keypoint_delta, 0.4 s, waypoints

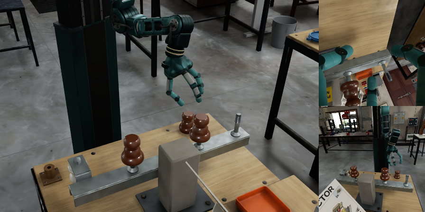R 122 680 1052, 47 83 -29, 86 -51 -6, 74, tips 0 -45 153, 39 23 152, -39 23 153. Base. Camera 878, 1 56 83, 100 -1 0

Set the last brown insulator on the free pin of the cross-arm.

R529519516446501495433566630t500500500i500500500m500500499
